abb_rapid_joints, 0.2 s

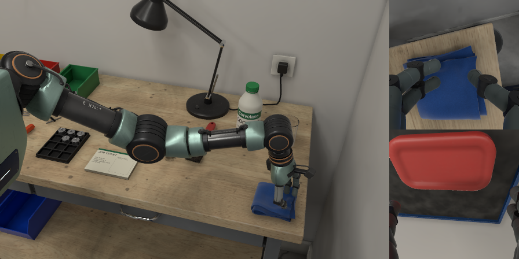R joints 46 -5 87 -14 -112 -95, 655 -238 203, 34 -15 -93, 2 99 -15, 126, tips 0 -75 146, 12 74 147, -12 74 147. L joints 50 17 52 8 -88 63, 690 414 66, 23 9 -97, -26 -95 -15, 32, tips 0 25 145, 12 -24 146, -12 -24 146. Torso joints 783. Camera 639 -389 877, -21 77 -61, 96 27 1
T_ROB_R: MoveAbsJ [45.6,-5.3,87.1,-14.2,-112.2,-94.8], vmax, fine, tool0;
T_ROB_R: g_MoveTo 126.1;
T_ROB_R: Set_thumb [0.0,-74.9,145.6];
T_ROB_R: Set_index [11.5,73.6,146.7];
T_ROB_R: Set_middle [-11.5,73.6,146.7];
T_ROB_L: MoveAbsJ [49.5,16.7,52.0,8.4,-88.0,63.0], vmax, fine, tool0;
T_ROB_L: g_MoveTo 32.0;
T_ROB_L: Set_thumb [0.0,25.1,145.2];
T_ROB_L: Set_index [11.5,-24.0,146.3];
T_ROB_L: Set_middle [-11.5,-24.1,146.1];
Set_torso [783.4];

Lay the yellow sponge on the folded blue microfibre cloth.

T_ROB_L: MoveAbsJ [49.9,17.0,53.6,8.4,-90.2,69.7], vmax, fine, tool0;
T_ROB_L: g_MoveTo 32.3;
T_ROB_L: Set_thumb [0.0,25.6,145.4];
T_ROB_L: Set_index [11.5,-24.9,146.6];
T_ROB_L: Set_middle [-11.5,-24.3,146.0];
